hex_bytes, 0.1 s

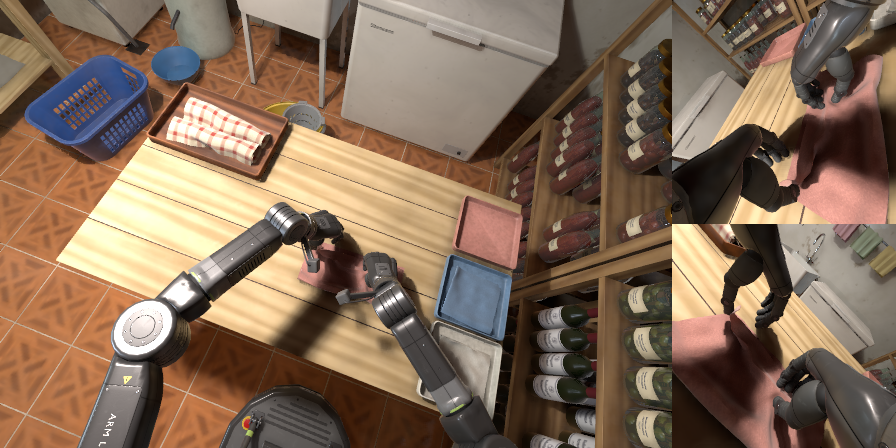R 167 844 207, 0 100 5, 1 -5 100, 13, tips 15 35 123, 21 62 125, 4 63 125, -12 59 122, -27 61 109. L 47 828 285, -4 100 -2, -89 -5 -45, 40, tips 15 -19 125, 21 -74 126, 4 -74 125, -13 -75 122, -27 -77 109. Base. Camera 858, 9 92 38, 100 -9 0

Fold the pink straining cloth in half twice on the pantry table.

800800800800800800D028008008008008008008008008008008008008008008007E081B7F380080080F93E800800800800800800800800800800800800800800800800800800
